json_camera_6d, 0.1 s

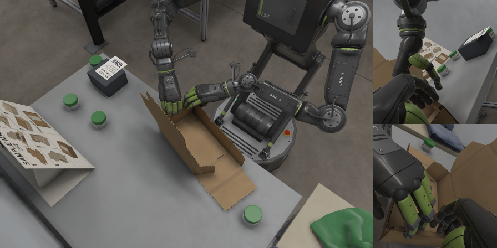R -40 -67 1138, 2 55 83, 22 81 -54, 34, tips 15 21 124, 21 73 126, 4 68 122, -13 73 121, -27 76 110. L 29 -79 1160, -49 51 71, 87 19 46, 49, tips 15 -15 125, 21 -78 125, 4 -80 125, -12 -79 122, -28 -81 109. Base. Camera 1801, -2 -53 -85
{"right": {"position": [-0.040, -0.067, 1.138], "rotation": [0.975, -0.198, 0.102, 0.222, 0.811, -0.542], "gripper": 0.034, "thumb": [0.015, 0.021, 0.124], "index": [0.021, 0.073, 0.126], "middle": [0.004, 0.068, 0.122], "ring": [-0.013, 0.073, 0.121], "little": [-0.027, 0.076, 0.110]}, "left": {"position": [0.029, -0.079, 1.160], "rotation": [-0.100, -0.839, 0.535, 0.866, 0.192, 0.461], "gripper": 0.049, "thumb": [0.015, -0.015, 0.125], "index": [0.021, -0.078, 0.125], "middle": [0.004, -0.080, 0.125], "ring": [-0.012, -0.079, 0.122], "little": [-0.028, -0.081, 0.109]}, "base": [0.000, 0.000, 0.000]}

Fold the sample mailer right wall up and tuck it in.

{"right": {"position": [-0.041, -0.061, 1.156], "rotation": [0.975, -0.207, 0.085, 0.221, 0.832, -0.509], "gripper": 0.042, "thumb": [0.015, 0.020, 0.124], "index": [0.021, 0.073, 0.126], "middle": [0.003, 0.083, 0.130], "ring": [-0.013, 0.075, 0.122], "little": [-0.027, 0.076, 0.110]}, "left": {"position": [0.033, -0.063, 1.183], "rotation": [-0.108, -0.845, 0.524, 0.903, 0.137, 0.408], "gripper": 0.034, "thumb": [0.015, -0.016, 0.125], "index": [0.021, -0.078, 0.125], "middle": [0.005, -0.056, 0.121], "ring": [-0.012, -0.079, 0.122], "little": [-0.028, -0.081, 0.109]}, "base": [0.000, 0.000, 0.000]}
